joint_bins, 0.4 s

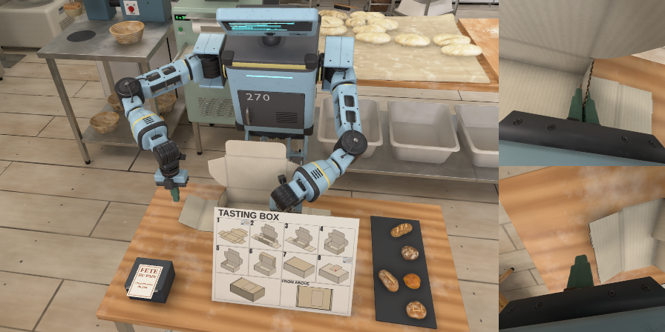R joints 101 57 -101 103 -100 70 -132, 477 -308 63, 5 4 -100, -1 100 3, 0. L joints 82 14 -76 63 88 -106 50, 454 104 31, -55 -1 -83, -2 100 0, 2. Torso joints 459. Base. Camera 1544 196 1164, -75 -15 -64, -17 98 -4

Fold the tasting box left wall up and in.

111 124 132 117 139 104 116 0 128 128 128 128 128 128 128 7 128 128 128 128
